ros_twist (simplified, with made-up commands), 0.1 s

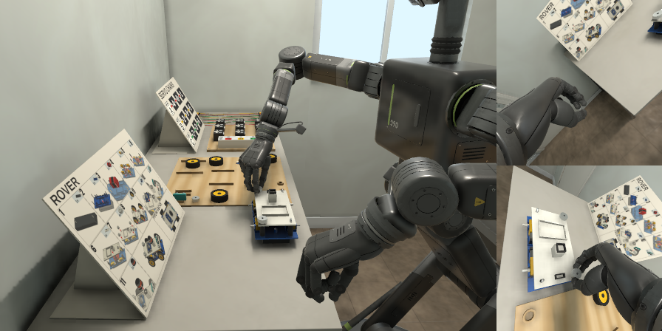R 416 -152 85, 0 0 -100, 72 69 -1, 16, tips 14 31 124, 23 63 125, 6 62 125, -10 42 56, -22 42 51. L 429 382 151, 0 0 -100, -91 42 0, 5, tips 15 -37 124, 24 -56 125, 6 -57 125, -10 -40 66, -22 -39 60. Base. Camera 641 809 551, -18 -91 -38, -98 20 0

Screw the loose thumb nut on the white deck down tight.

right_twist: {linear: {x: 0.006, y: 0.005, z: 0.008}, angular: {x: 0.06, y: -0.05, z: -1.50}}
right_gripper: {position: 0.001}
right_thumb: {thumb_x: 0.000, thumb_y: 0.000, thumb_z: 0.000}
right_index: {index_x: 0.000, index_y: 0.000, index_z: 0.000}
right_middle: {middle_x: 0.000, middle_y: 0.000, middle_z: 0.000}
right_ring: {ring_x: 0.000, ring_y: 0.000, ring_z: 0.000}
right_little: {little_x: 0.000, little_y: 0.000, little_z: 0.000}
left_twist: {linear: {x: 0.000, y: 0.000, z: 0.000}, angular: {x: 0.00, y: 0.00, z: 0.00}}
left_gripper: {position: 0.005}
left_thumb: {thumb_x: 0.000, thumb_y: 0.000, thumb_z: 0.000}
left_index: {index_x: 0.000, index_y: 0.000, index_z: 0.000}
left_middle: {middle_x: 0.000, middle_y: 0.000, middle_z: 0.000}
left_ring: {ring_x: 0.000, ring_y: 0.000, ring_z: 0.000}
left_little: {little_x: 0.000, little_y: 0.000, little_z: 0.000}
cmd_vel: {linear: {x: 0.000, y: 0.000}, angular: {z: 0.00}}
